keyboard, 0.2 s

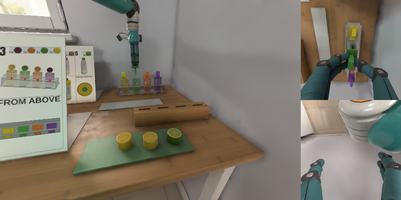R 217 -212 -315, 22 97 6, -21 -1 98, 126, tips 0 -75 146, 12 74 147, -12 74 147. L -86 36 597, 0 100 -1, -18 1 98, 7, tips 0 13 144, 12 -11 146, -12 -12 146. Base. Head 52 24. Camera 218, 0 41 91, 100 0 0

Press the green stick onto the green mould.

L> a2 f7 w5 x6
